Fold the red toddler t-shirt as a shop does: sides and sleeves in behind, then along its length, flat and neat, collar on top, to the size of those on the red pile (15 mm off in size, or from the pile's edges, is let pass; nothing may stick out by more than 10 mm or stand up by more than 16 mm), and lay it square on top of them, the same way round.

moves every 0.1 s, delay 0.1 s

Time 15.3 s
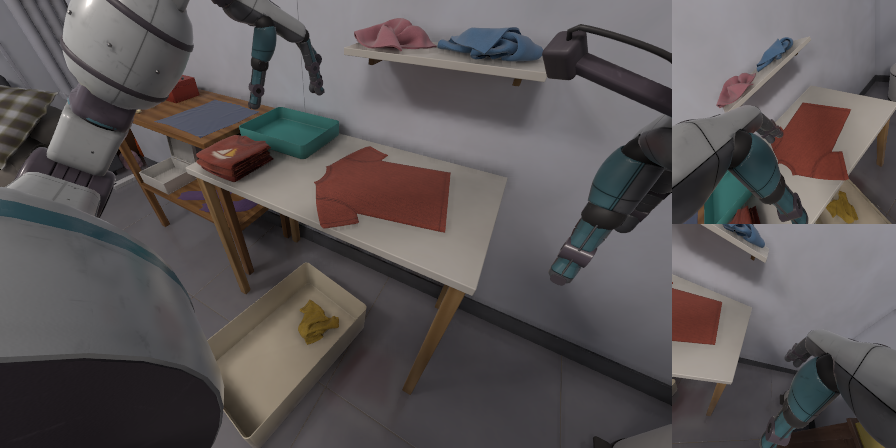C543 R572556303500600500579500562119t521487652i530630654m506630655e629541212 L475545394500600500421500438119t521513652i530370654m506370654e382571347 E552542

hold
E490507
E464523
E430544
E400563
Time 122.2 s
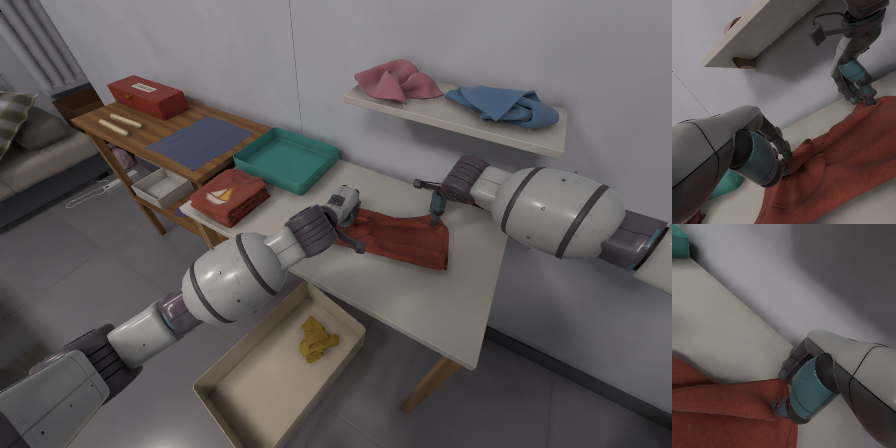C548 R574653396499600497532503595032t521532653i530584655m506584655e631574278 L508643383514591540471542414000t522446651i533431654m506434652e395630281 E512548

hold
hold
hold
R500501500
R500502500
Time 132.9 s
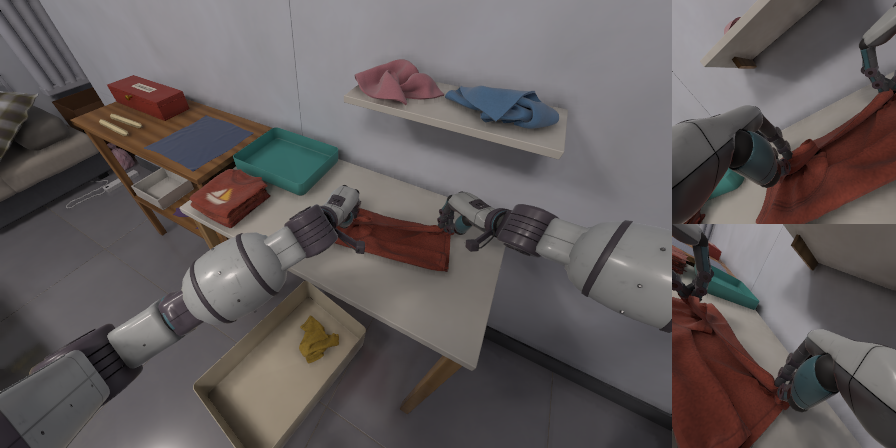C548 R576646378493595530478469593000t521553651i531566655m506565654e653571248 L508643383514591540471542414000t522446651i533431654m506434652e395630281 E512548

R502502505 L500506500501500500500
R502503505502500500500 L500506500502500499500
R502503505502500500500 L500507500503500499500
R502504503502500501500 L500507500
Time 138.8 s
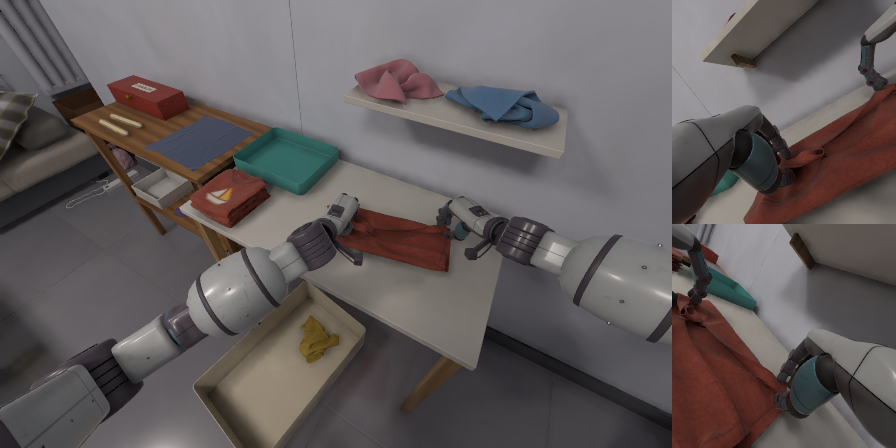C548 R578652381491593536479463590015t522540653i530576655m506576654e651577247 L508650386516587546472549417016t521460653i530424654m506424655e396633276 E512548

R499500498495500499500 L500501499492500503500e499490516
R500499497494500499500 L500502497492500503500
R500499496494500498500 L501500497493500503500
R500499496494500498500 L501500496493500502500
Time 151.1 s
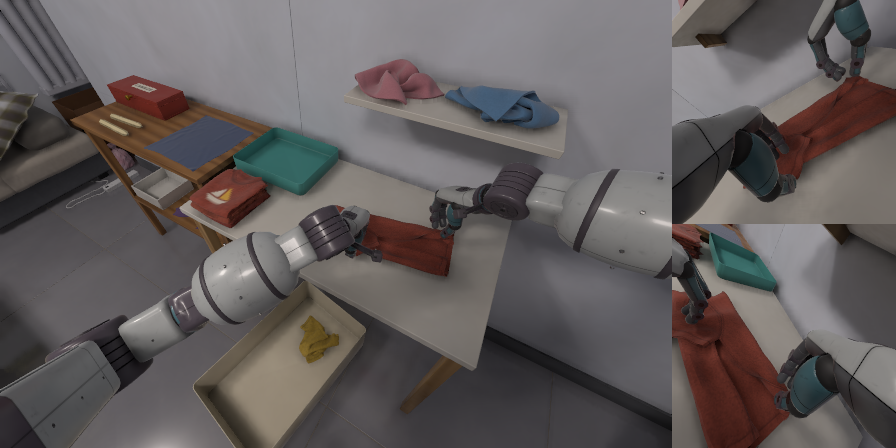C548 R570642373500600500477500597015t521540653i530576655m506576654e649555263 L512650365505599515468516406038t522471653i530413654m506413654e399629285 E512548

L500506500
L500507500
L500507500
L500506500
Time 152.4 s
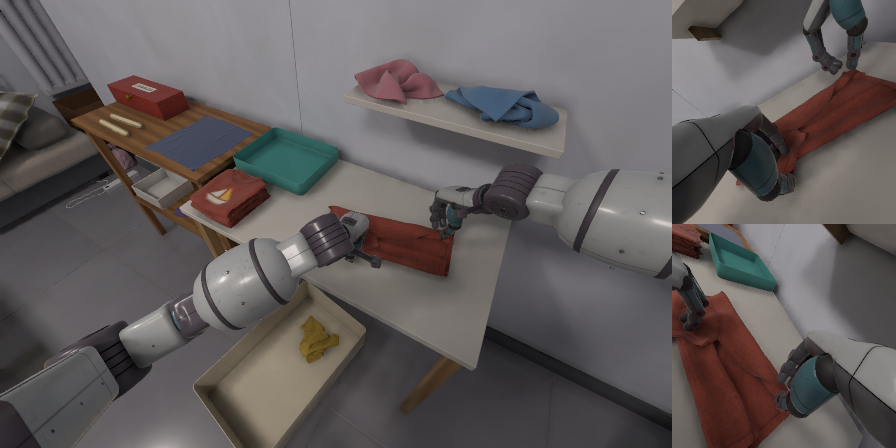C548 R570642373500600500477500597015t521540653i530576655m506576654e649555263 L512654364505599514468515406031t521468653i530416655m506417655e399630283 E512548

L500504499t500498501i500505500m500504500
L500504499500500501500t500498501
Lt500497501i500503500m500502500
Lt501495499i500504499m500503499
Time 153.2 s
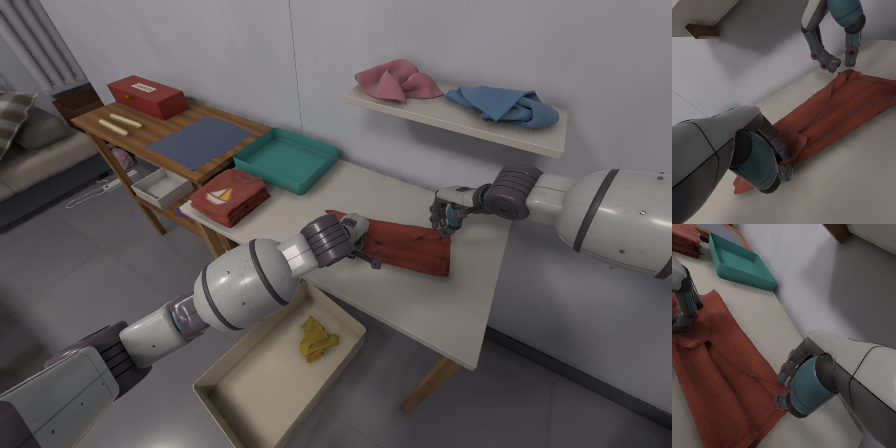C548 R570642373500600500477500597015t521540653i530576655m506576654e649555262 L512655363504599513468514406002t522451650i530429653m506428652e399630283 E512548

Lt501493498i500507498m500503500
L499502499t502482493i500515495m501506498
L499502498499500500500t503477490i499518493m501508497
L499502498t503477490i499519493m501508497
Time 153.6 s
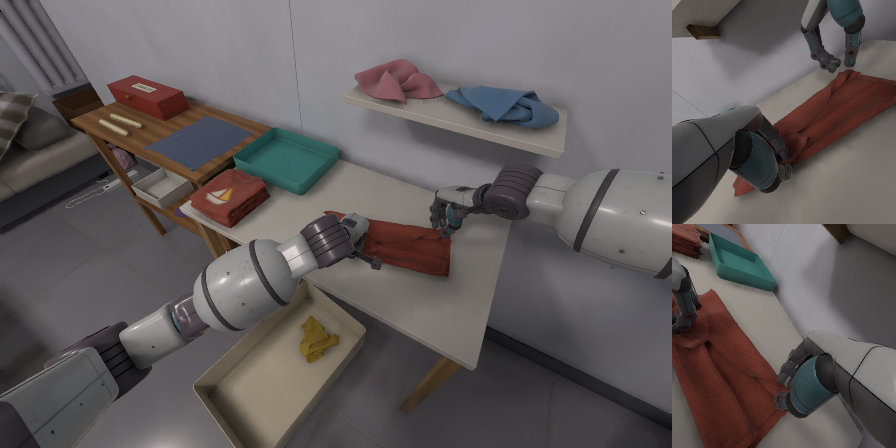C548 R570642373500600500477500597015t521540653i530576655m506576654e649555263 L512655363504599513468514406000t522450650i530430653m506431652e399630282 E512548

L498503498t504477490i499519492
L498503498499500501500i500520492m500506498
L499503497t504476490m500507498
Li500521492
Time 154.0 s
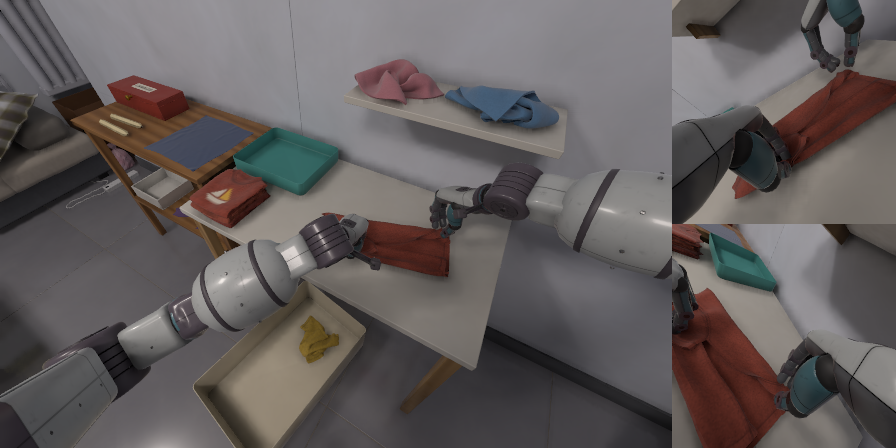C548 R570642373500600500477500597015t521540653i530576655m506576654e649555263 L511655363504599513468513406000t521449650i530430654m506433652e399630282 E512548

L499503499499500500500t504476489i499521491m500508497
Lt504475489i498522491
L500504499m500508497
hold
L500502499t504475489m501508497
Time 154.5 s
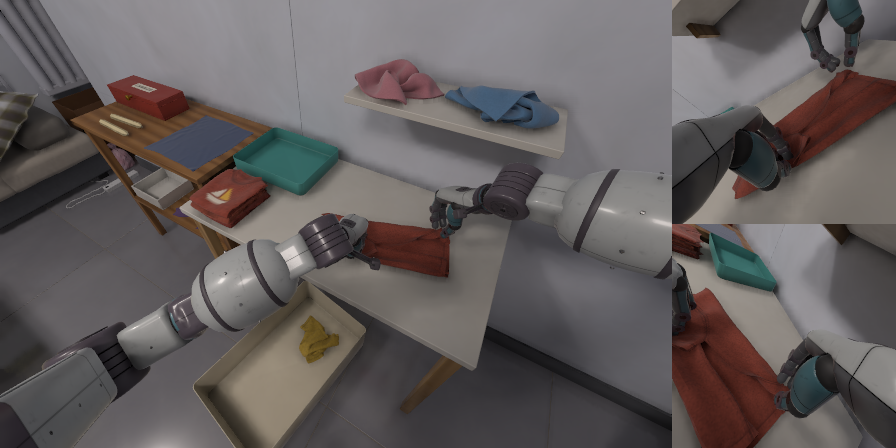C548 R571642373500600500477500597015t521540653i530576655m506576654e649555263 L511655362504599512468513406000t521448650i533433654m506435653e398630282 E512548

L500500500t504474489i496521491m501508496
L500497501m501509496
L501495501t504474488
L501493501t504474488i491514494m501510496
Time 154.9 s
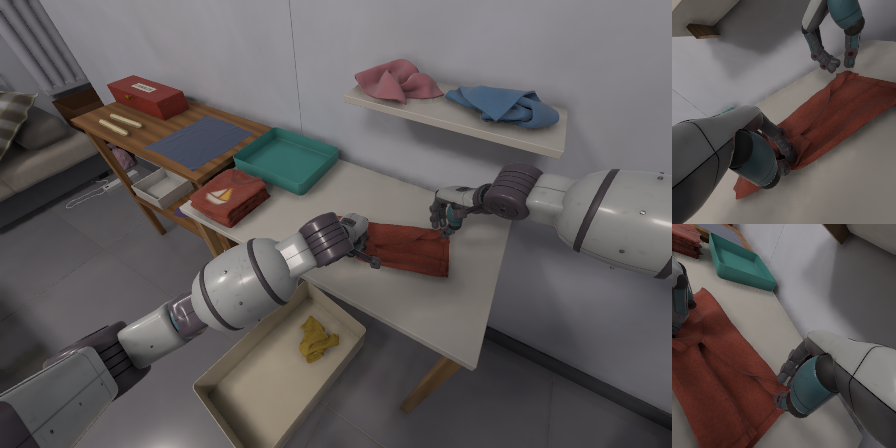C548 R570642373500600500477500597015t521540653i530576655m506576654e649555263 L511653362504599512468513406000t521447651i538438653m506435653e399630282 E512548

L501492501i491514493e500496506
L500492502i491515493
L500493502t505474488i494518491m501511495
L500494502i496520491m501512494
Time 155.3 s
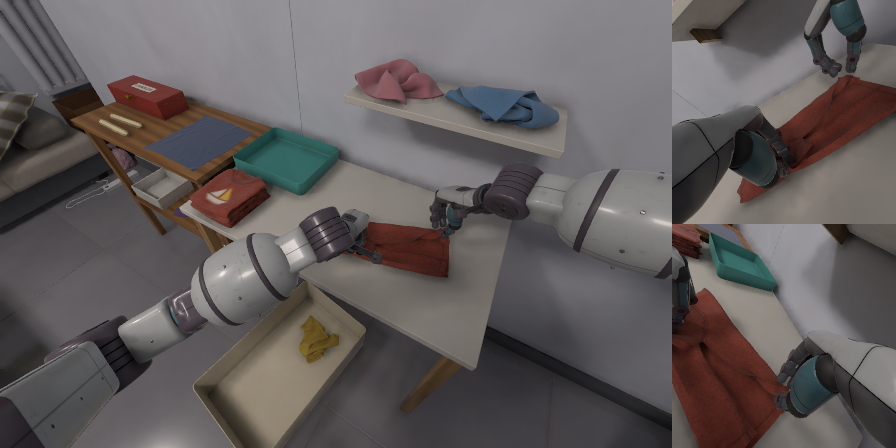C548 R570642373500600500477500597015t521540653i530576655m506576654e649555263 L511650363504599512468513406000t517446650i530435654m506433655e399629284 E512548

L500496502i501522490
L500498501t510473488m501515493
hold
hold
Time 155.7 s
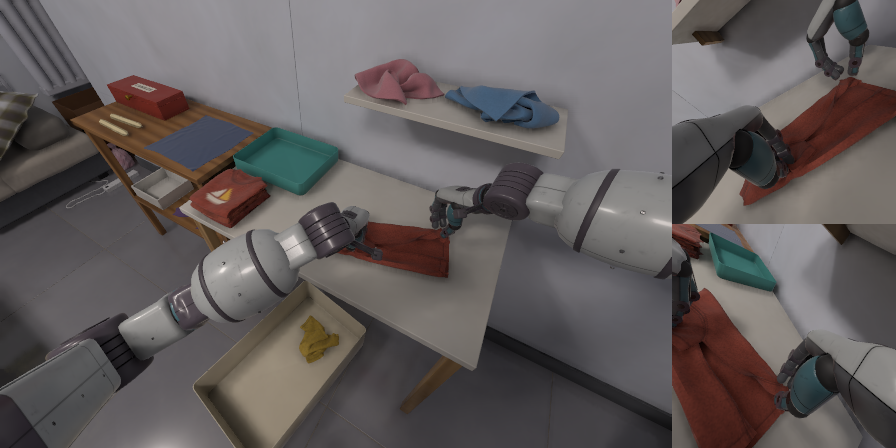C548 R570642373500600500477500597015t521540653i530576655m506576654e649555263 L511649363504599512468513406000t516447650i532439653m506432656e399629285 E512548

L500500500
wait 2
L500497501
L499494503
L499491504
L499491505
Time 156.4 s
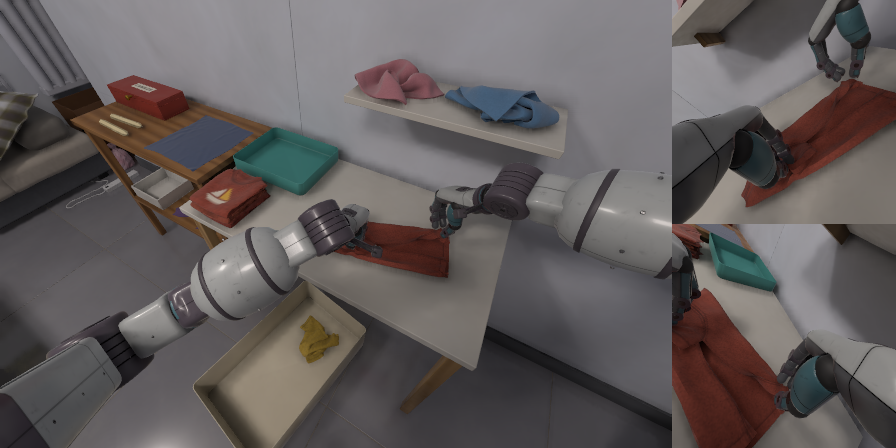C548 R570642373500600500477500597015t521540653i530576655m506576654e649555263 L511647364504599512468513406000t516447650i532439653m506432656e399628286 E512548

L500489507
L500489508
L499488508
L499489508
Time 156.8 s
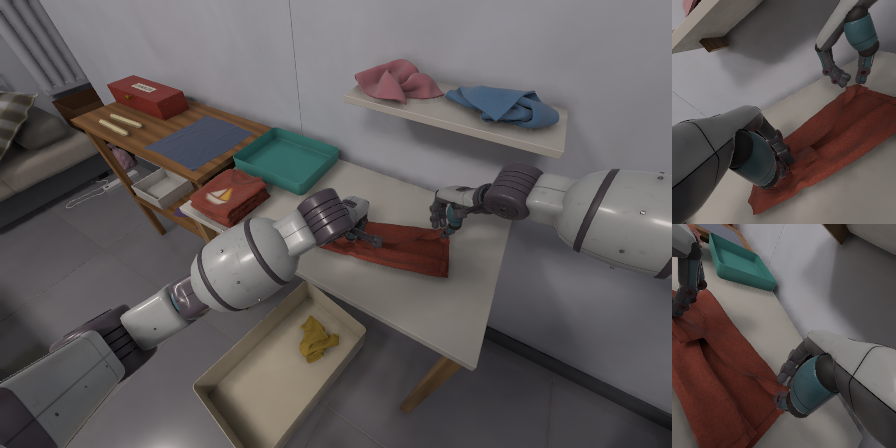C548 R570642373500600500477500597015t521540653i530576655m506576654e649555263 L511643367504599512468512406000t516447650i532439653m506432656e400627289 E512548

L499489510
L499490510
L499491509
L500493508
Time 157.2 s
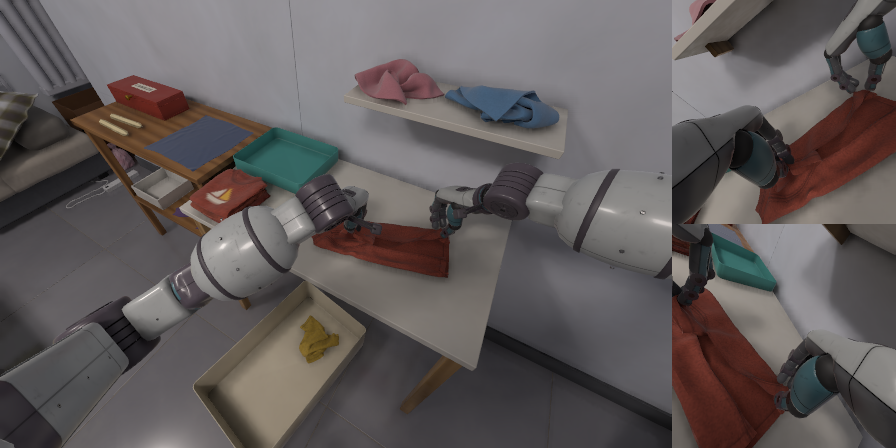C548 R570642373500600500477500597015t521540653i530576655m506576654e649555263 L511638371504599512468512406000t516447651i532439653m506432656e401625292 E512548

L500494508
L499495506
L499497503
hold
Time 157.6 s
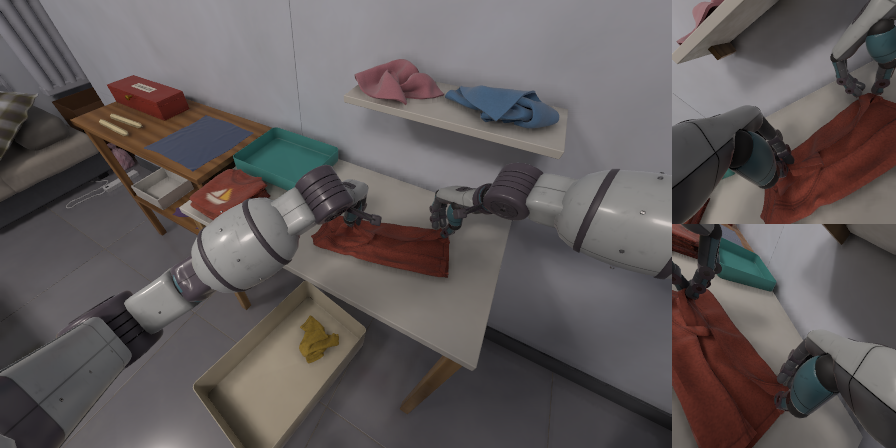C548 R570642373500600500477500597015t521540653i530576655m506576654e649555263 L510636374504599512468512406000t516447651i532439653m506432656e402624294 E512548

hold
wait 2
L501498503e500497504
L502496505501499500500e501496505
L502494508
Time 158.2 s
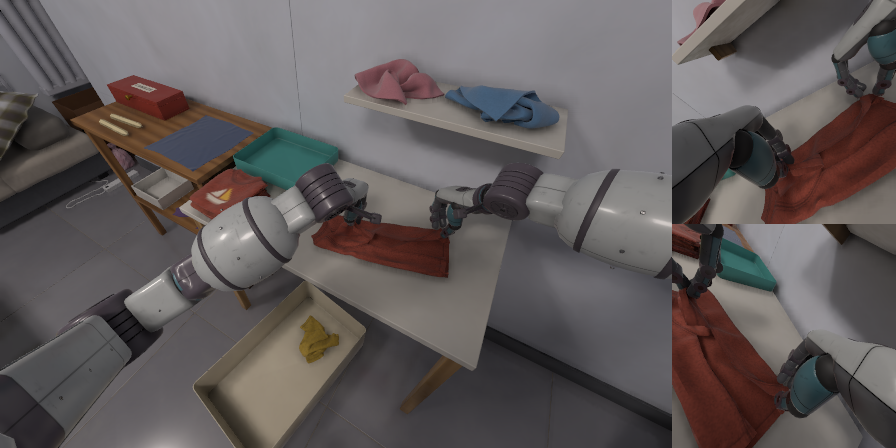C548 R570642373500600500477500597015t521540653i530576655m506576654e649555263 L511635375504599512468513406000t516447651i532439653m506432656e402623294 E512548

L502493508502499499500
L502491510
L503491511503499499500
L503491513
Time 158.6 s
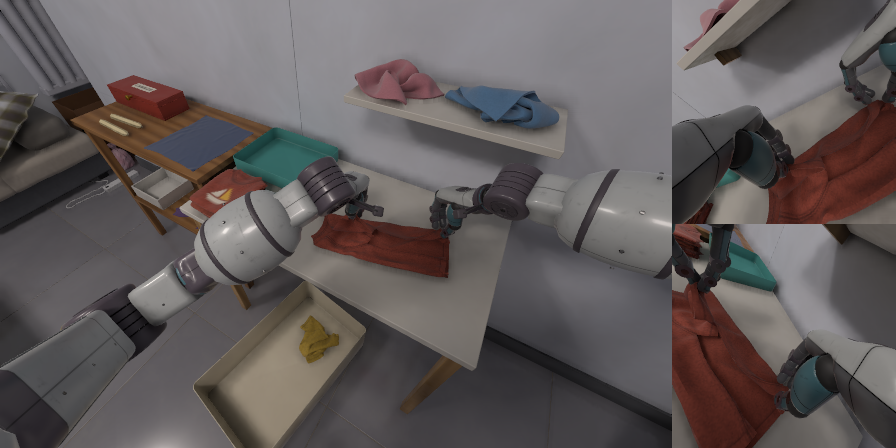C548 R570643373500600500477500597015t521540653i530576654m506576654e649555263 L511632378505599514470515406000t516447651i532439653m506432656e403622296 E512548

L503493514503499499500
L503492515503499499500
L503493515503499499500
L502493516503499499500
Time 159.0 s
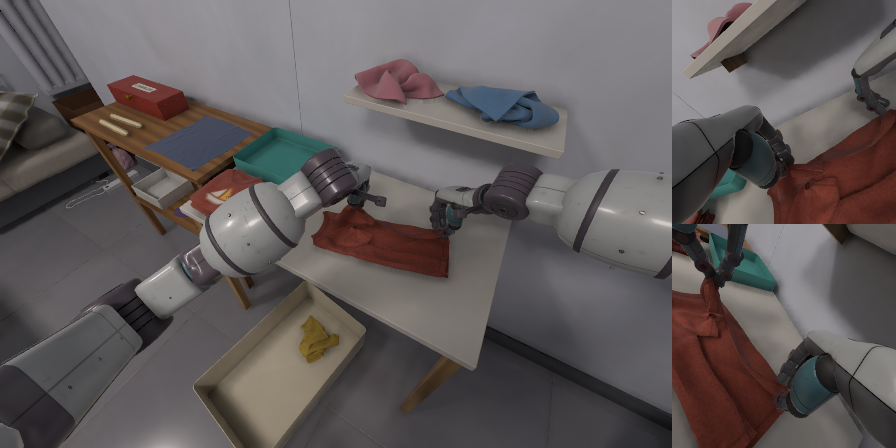C548 R570643373500600500477500597015t521540653i530576655m506576654e649555263 L513629384506598518471519406000t516447651i532439653m506432656e406621299 E512548

L503495516503500499500
L503495516
L503496515502500500500
L503496515
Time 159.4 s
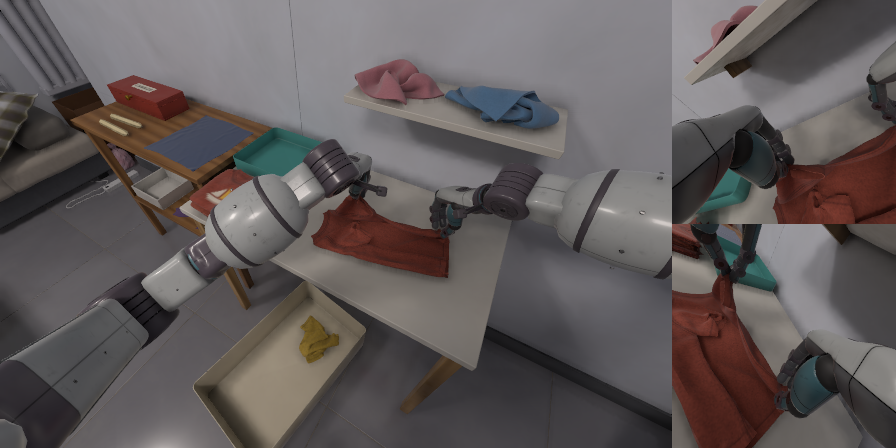C548 R570642373500600500477500597015t521540653i530576655m506576654e649555263 L514626391507597521471522407000t516447651i532439653m506432656e408620301 E512548

L502497514502500499500
L501497514502500499500e501496505
L501499512e501496505
L501499510502500500500
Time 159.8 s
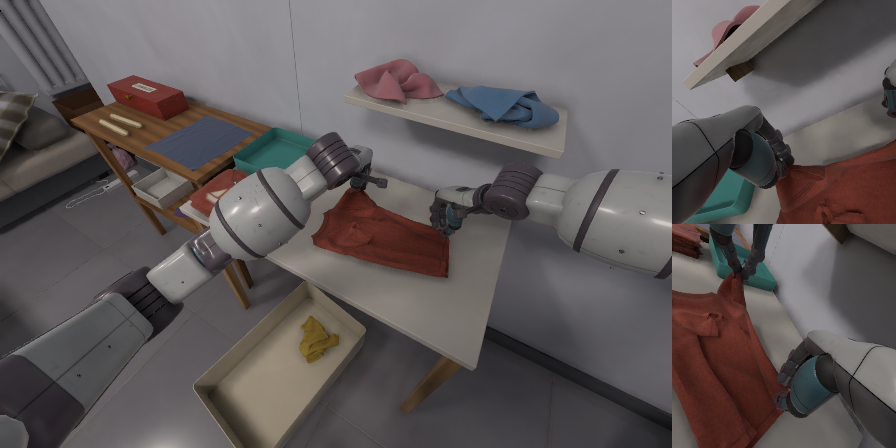C548 R570642373500600500477500597015t521540653i530576655m506576654e649555263 L515625397507597523472525407000t516447651i532439653m506432656e410618304 E512548

L502499508
L501500505
hold
hold
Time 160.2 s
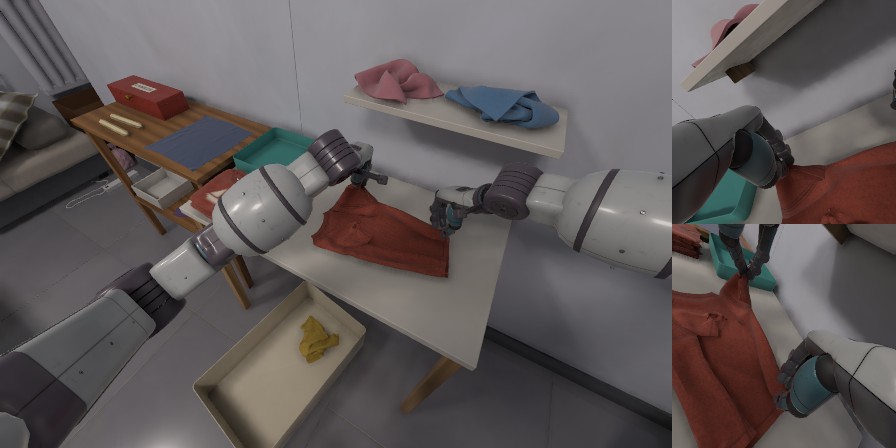C548 R570642373500600500477500597015t521540653i530576655m506576654e649555263 L515625400507597525472526408000t516447651i532439653m506432656e411618305 E512548

hold
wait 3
R499499503500502500500t500497500i500503500m500503500
R499498506500504500500t500494500i500506500m500506500
R498497508500506500500t500491500i500509500m500509500
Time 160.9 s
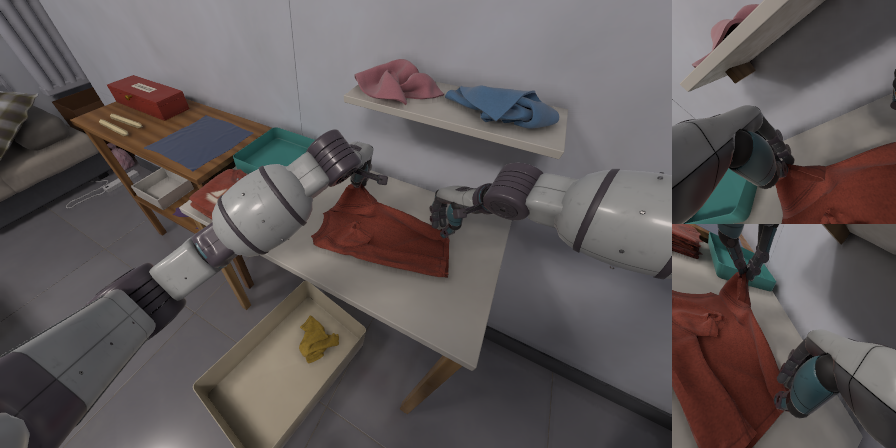C548 R570642373500600500478500598016t521540653i530576654m506576654e649556263 L515625400507597525472526408000t516447651i532439653m506432656e411618305 E512548

R497496509500507500500t500490500i500510500m500510500
R495496511500508500500
R494496512501508499500
R493498513500509499500
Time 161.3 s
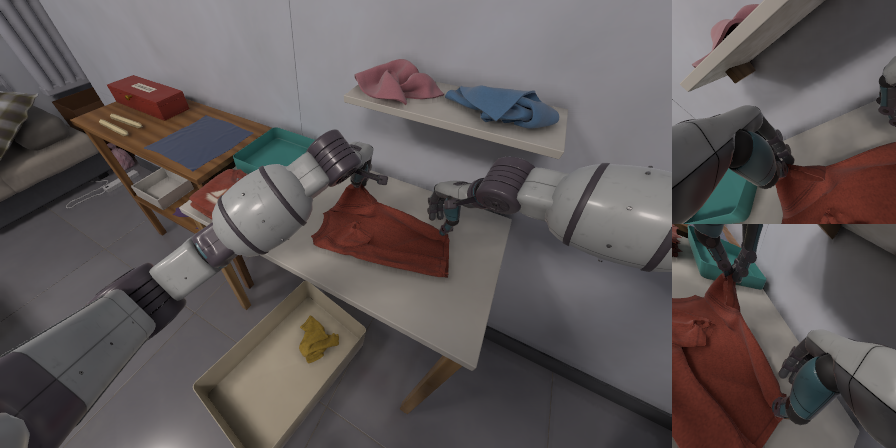C548 R569641377499600500488500599038t521529653i530587654m505588654e646557266 L515625400507597525472526408000t516447651i532439653m506432656e411618305 E512548

R492498513500510500500e489501515
R491498514500510500500
R491499514501509499500 L500499500500500499500
R489500513501509499500
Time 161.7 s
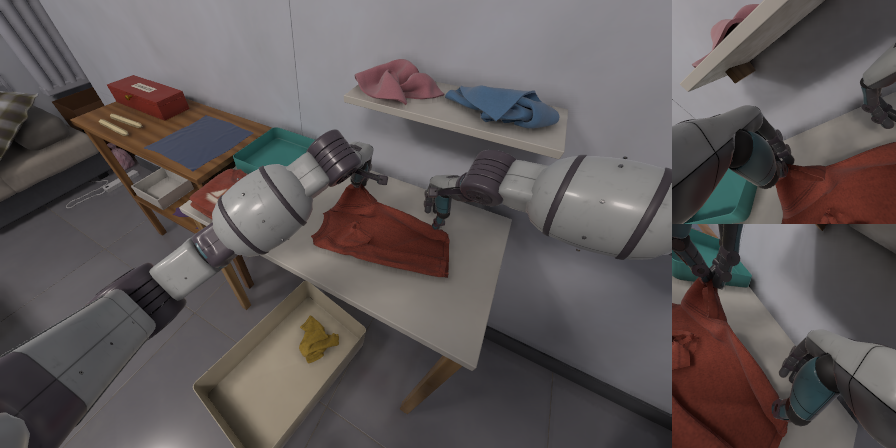C548 R566640383500600500502501600040t521528653i530588654m505589654e642557272 L515625400507597525472526408000t516447651i532439653m506432656e411618305 E512548

R488501512500509500500
R488501512500508500500
R489502511500507499500
R491501509500506499500
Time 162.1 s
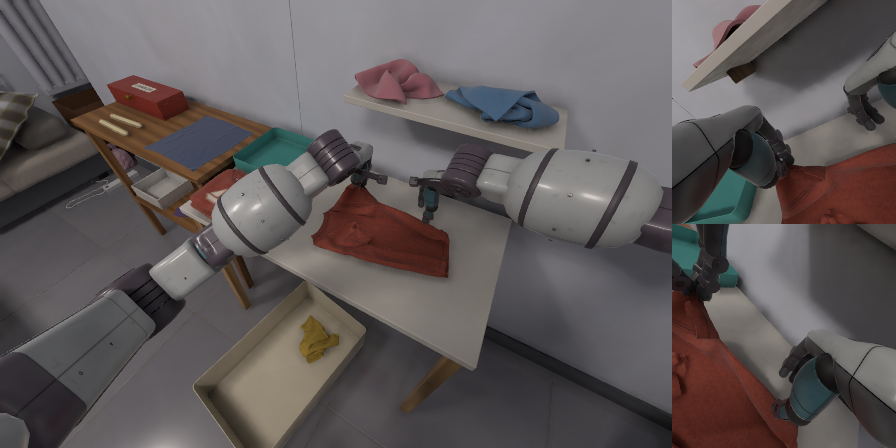C548 R561640388499600500514501599040t521528653i530588654m505589654e636560279 L515625400508597525472526408000t516447651i532439653m506432656e411618305 E512548

R492501507500505500500
R495501503
R498501501
hold
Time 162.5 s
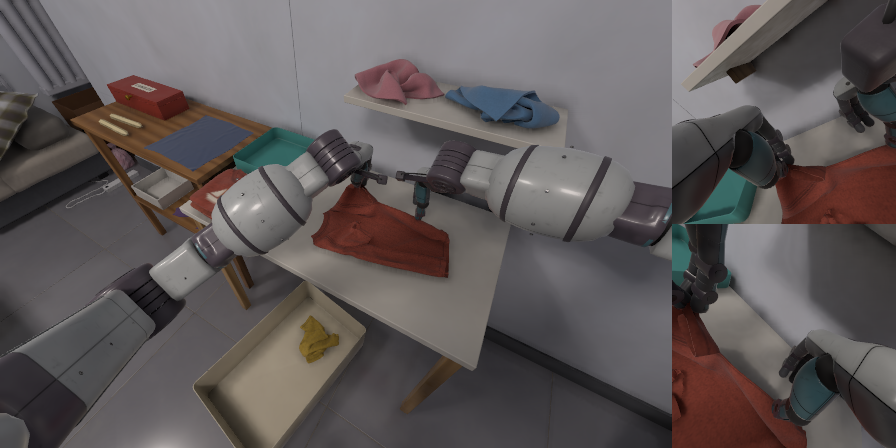C548 R558641391500600499521501598040t521528653i530588654m505589654e632562282 L515625400508597525472526408000t516447651i532439653m506432656e411618305 E512548

hold
R500501498
R500503495500501500500e502498499
R499505493
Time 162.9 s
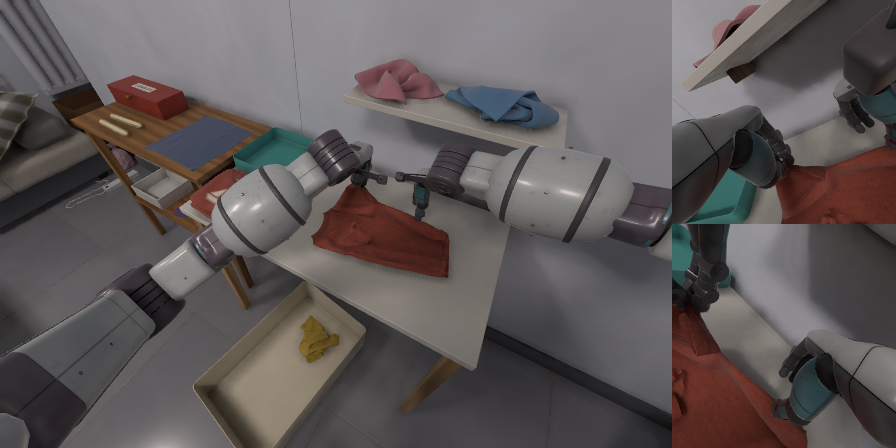C548 R558641390500600500521500598040t521528653i530588654m505589654e632562282 L515625400508597525472526408000t516447651i532439653m506432656e411618305 E512548

R499505493501502500500 L500500500
R499507493500502500500
R499508494500502500500
R499509496500502500500
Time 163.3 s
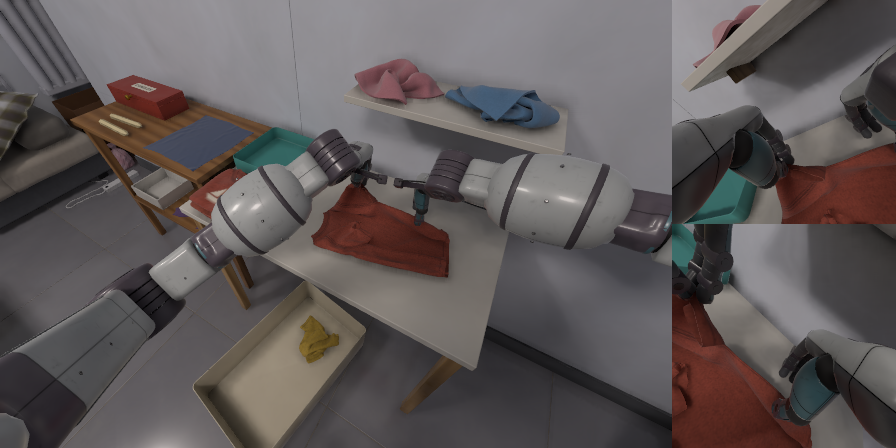C548 R558643387500600500524500597040t521528653i530588654m505589654e633562281 L515625400508597525472526408000t516447651i532439653m506432656e411618305 E512548

R500510497500503500500
R500510498500503500500
R500510498500502499500
R500509499500502499500
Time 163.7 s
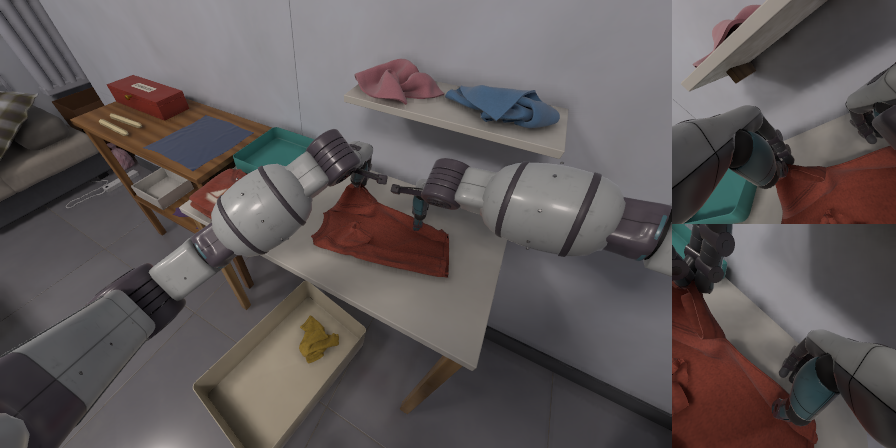C548 R558647386500600500527500596040t521528653i530588654m505589654e632565281 L515625400508597525472526408000t516447651i532439653m506432656e411618305 E512548

R500507500500502500500
hold
hold
hold
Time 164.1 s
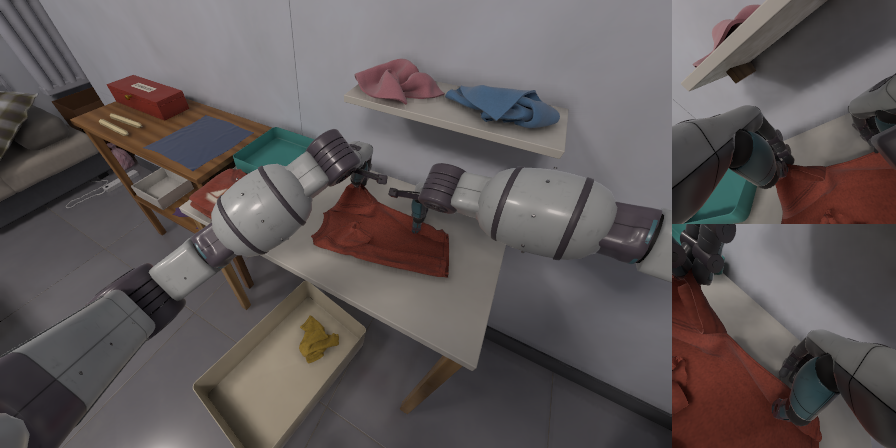C548 R558650386500600500529500596040t521528653i530588654m505589654e631567281 L515625400508597525472526408000t516447651i532439653m506432656e411618305 E512548

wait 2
Rt500504500i500498500m500498500
R500500499t500507500i500495500m500495500
hold
Rt500505500i500495500m500495500
Rt500504500i500495500m500495500
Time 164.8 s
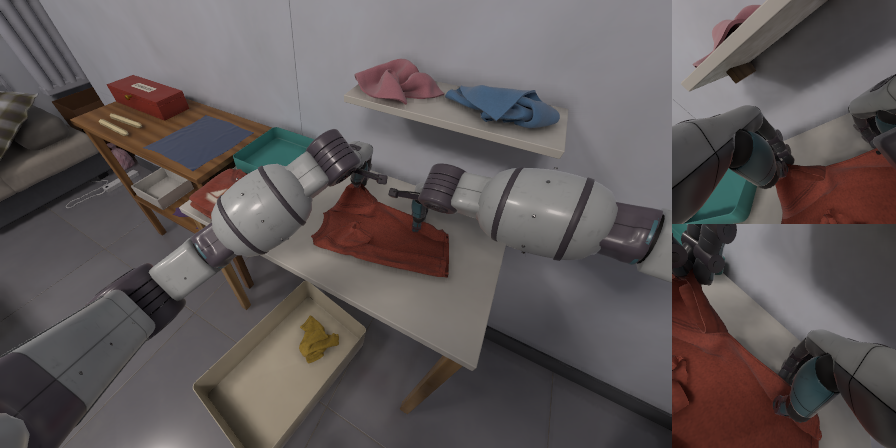C548 R558650386500600500529500596029t521534653i530584654m505584654e631567281 L515625400508597525472526408000t516447651i532439653m506432656e411618305 E512548

Rt500504500i500495500m500495500
Rt500504500i500495500m500495500
Rt500504500i500495500m500495500
Rt500505500i500495500m500495500
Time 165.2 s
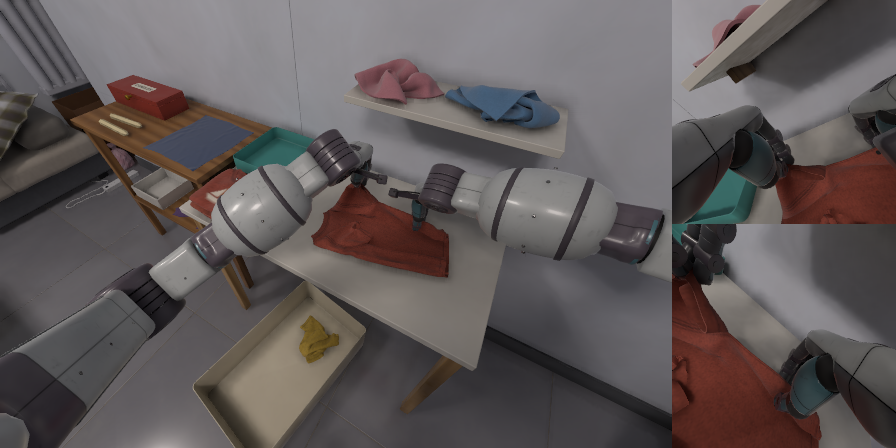C548 R558650386500600500529500596018t521539653i530577655m506578654e631567281 L515625400508597525472526408000t516447651i532439653m506432656e411618305 E512548

R500500499t500505500i500495500m500495500
Rt500505500i500495500m500495500
R500500499t500505500i500495500m500495500
R499500499t500505500i500495500m500495500
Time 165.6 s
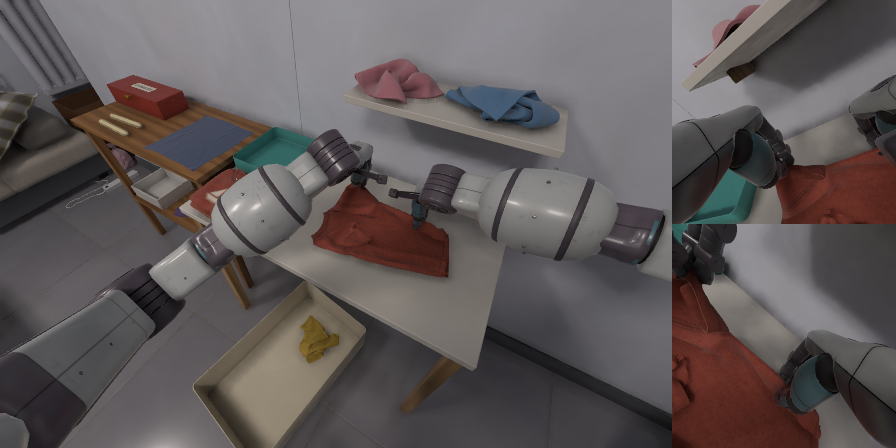C548 R558650386500600500529500596006t521545654i530571655m506571655e631567281 L515625400508597525472526408000t516447651i532439653m506432656e411618305 E512548

Rt500505500i500494500m500495500
R500500499t500506500i500494500m500495500
R500500499t500507499i500493499m500494500
Rt500504499i500493499m500494500
